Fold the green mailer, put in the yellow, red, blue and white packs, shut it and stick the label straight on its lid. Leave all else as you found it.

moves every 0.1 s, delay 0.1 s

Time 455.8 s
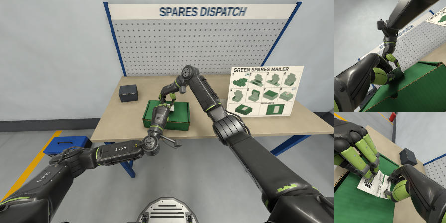C545 R501610377500600500403500524030t515524624i521569626m504569625r487570622l472572609e554582309 L500605357518553583486585449000t515459624i521446625m504448625r488450621l473450609e412603287 E500545

R501503498500503500500i501501500
R501503497500505500500
R500503497500505500500i501501499
R500503497500505500500
Ri500501500
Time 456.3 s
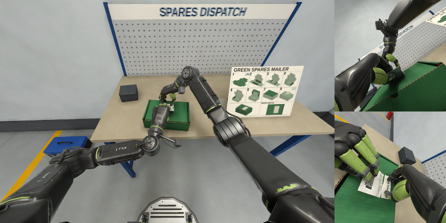C545 R501610377500600501404500529030t513524624i521569625m504569625r487570622l472572609e555584308 L500605358518553583486585449000t515458624i521446625m504448625r488450621l473450609e413603287 E500545

Rt503500500i499500500
Rt504500500m499500500
hold
Rt504500500 Lt499496498i500503499m501502499
Rt504500500 L500498500t500499500i500501500m500501500
Rt504500500 L500497500t500501500i500499500m500499500r500499500l500499500
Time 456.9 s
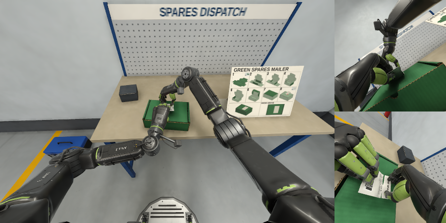C545 R501610377500600501405500532030t514524624i521569625m504569625r487570622l472572609e556585308 L500605358518553583486585449000t515459624i521446625m504448625r488450621l473450609e413603287 E500545

Rt502504500i500499500m500499500 Lt500503500i500496500m499497500r500496500l500496500
Rt501511498i500495499m501497499 Lt500505500i500494500m500494500r500494500l500494500
Rt502519496i500492499m501495499 Lt500514500i500489500m500487500r500489500l499487500
Rt502518495i500492498 Lt500514499i500493500r500490500l500490500
Rt500492502i500504501m500503501 Lt499513499i500495500r500490501
